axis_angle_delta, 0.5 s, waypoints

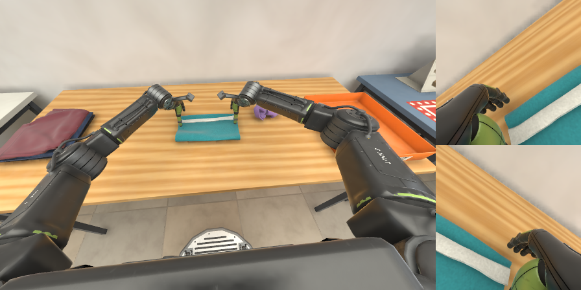R 662 -138 46, 5 8 -100, 100 -4 5, 88, tips 15 -5 125, 21 98 125, 4 98 125, -13 99 122, -28 99 105. L 670 123 45, 5 -7 -100, -100 4 -5, 88, tips 14 5 124, 21 -98 125, 4 -98 126, -13 -98 122, -27 -96 107. Base. Head -5 52. Camera 99 -7 527, 61 -5 -79, -9 -100 0

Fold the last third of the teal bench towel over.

right position: 0.0 1.5 0.0; rotation: 0.03 -0.59 0.81 5.8; gripper: 8.3; thumb: 0.0 0.4 0.1; index: 0.0 -0.4 0.0; middle: 0.0 -0.4 0.0; ring: 0.0 -0.4 0.0; little: 0.0 -0.2 0.1
left position: -0.4 -1.4 0.0; rotation: -0.16 -0.70 -0.69 4.6; gripper: 8.2; thumb: 0.0 -0.4 0.1; index: 0.0 0.2 0.1; middle: 0.0 0.4 -0.1; ring: 0.0 0.4 0.0; little: 0.0 0.2 0.1
base: 0.0 0.0 0.0
